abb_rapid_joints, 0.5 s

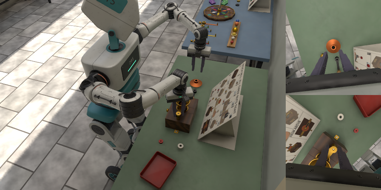R joints 110 24 -107 101 -73 78 133, 431 -71 130, 0 0 -100, -87 -50 0, 32. L joints 114 63 -113 107 100 -85 -48, 435 323 128, 0 0 -100, 100 2 0, 43. Torso joints 326. Base. Camera 650 -856 1093, -33 62 -71, 92 39 -8
T_ROB_R: MoveAbsJ [110.1,23.6,-107.4,101.1,-73.4,77.9,132.9], vmax, fine, tool0;
T_ROB_R: g_MoveTo 32.1;
T_ROB_L: MoveAbsJ [114.0,62.6,-113.3,106.7,100.1,-85.2,-47.5], vmax, fine, tool0;
T_ROB_L: g_MoveTo 42.6;
Set_torso [325.7];
Set_base [0.0,0.0,0.0];

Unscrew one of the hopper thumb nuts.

T_ROB_R: MoveAbsJ [111.3,23.0,-109.0,100.7,-72.1,76.8,155.1], vmax, fine, tool0;
T_ROB_R: g_MoveTo 13.1;
T_ROB_L: MoveAbsJ [114.0,62.6,-113.3,106.7,100.1,-85.2,-47.6], vmax, fine, tool0;
